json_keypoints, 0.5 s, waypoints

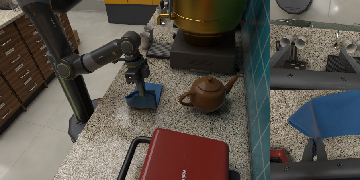R 533 -316 101, 18 -12 -98, 7 99 -11, 6. L 310 322 344, 0 0 -100, 0 100 0, 110. Camera 739 -852 654, -30 67 -68, 94 32 -10
{"right": {"points": [510.5, -301.2, 218.3, 531.7, -328.3, 102.6, 533.6, -302.9, 99.9]}, "left": {"points": [309.8, 322.1, 464.3, 309.7, 386.8, 344.2, 309.7, 256.8, 344.5]}}

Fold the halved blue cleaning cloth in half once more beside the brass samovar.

{"right": {"points": [518.0, -183.1, 203.6, 532.4, -231.9, 94.5, 534.9, -213.1, 88.2]}, "left": {"points": [309.2, 323.4, 464.0, 309.4, 388.1, 343.9, 309.3, 258.1, 344.2]}}
